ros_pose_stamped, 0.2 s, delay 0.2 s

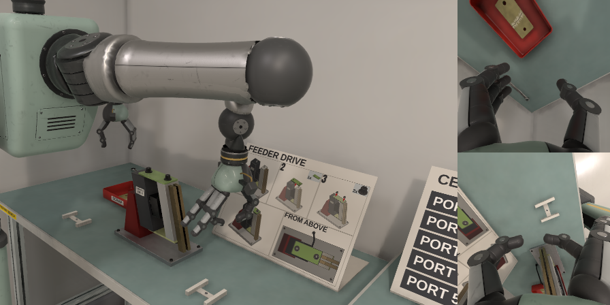R 332 -348 178, -1 0 -100, -96 26 1, 30, tips 0 -25 129, 23 99 132, 0 23 131, -23 102 129. L 478 372 181, 4 -3 -100, -75 66 -5, 79, tips 0 50 145, 23 -47 147, 0 -47 147, -23 -47 147. Base. Camera -307 -938 598, 70 66 -28, 70 -71 6
right_pose: {position: {x: 0.3315, y: -0.3482, z: 0.1777}, orientation: {x: 0.607, y: -0.795, z: 0.000, w: 0.004}}
right_gripper: {position: 0.0302}
right_thumb: {thumb_x: 0.0000, thumb_y: -0.0251, thumb_z: 0.1290}
right_index: {index_x: 0.0230, index_y: 0.0994, index_z: 0.1320}
right_middle: {middle_x: 0.0000, middle_y: 0.0228, middle_z: 0.1308}
right_ring: {ring_x: -0.0230, ring_y: 0.1024, ring_z: 0.1294}
left_pose: {position: {x: 0.4782, y: 0.3717, z: 0.1811}, orientation: {x: -0.412, y: 0.911, z: -0.020, w: 0.012}}
left_gripper: {position: 0.0792}
left_thumb: {thumb_x: 0.0000, thumb_y: 0.0496, thumb_z: 0.1452}
left_index: {index_x: 0.0230, index_y: -0.0474, index_z: 0.1468}
left_middle: {middle_x: 0.0000, middle_y: -0.0473, middle_z: 0.1471}
left_ring: {ring_x: -0.0230, ring_y: -0.0474, ring_z: 0.1468}
base: {forward: 0.0000, left: 0.0000, turn_left: 0.000}

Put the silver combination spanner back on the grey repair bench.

right_pose: {position: {x: 0.3321, y: -0.3479, z: 0.1786}, orientation: {x: 0.607, y: -0.794, z: 0.000, w: 0.002}}
right_index: {index_x: 0.0230, index_y: 0.1030, index_z: 0.1285}
right_middle: {middle_x: 0.0000, middle_y: 0.0230, middle_z: 0.1308}
right_ring: {ring_x: -0.0230, ring_y: 0.1025, ring_z: 0.1296}
left_pose: {position: {x: 0.4383, y: 0.3502, z: 0.2043}, orientation: {x: -0.280, y: 0.960, z: -0.023, w: 0.009}}
left_gripper: {position: 0.0799}
left_thumb: {thumb_x: 0.0000, thumb_y: 0.0501, thumb_z: 0.1452}
left_index: {index_x: 0.0230, index_y: -0.0484, index_z: 0.1468}
left_middle: {middle_x: 0.0000, middle_y: -0.0476, middle_z: 0.1471}
left_ring: {ring_x: -0.0230, ring_y: -0.0477, ring_z: 0.1468}
